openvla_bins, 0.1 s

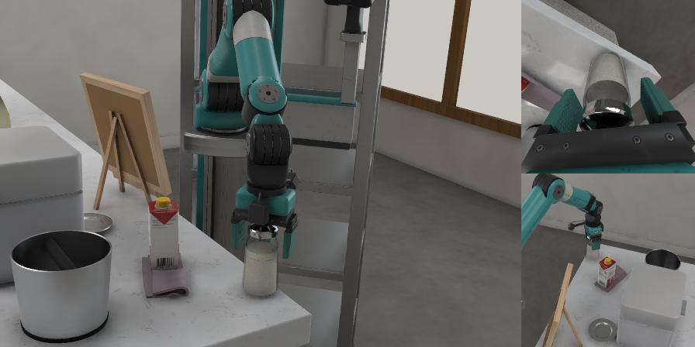R 5 127 1220, -5 95 32, 95 15 -28, 83. Camera 1524, 5 -95 -32

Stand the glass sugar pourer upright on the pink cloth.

128 128 128 128 128 128 130
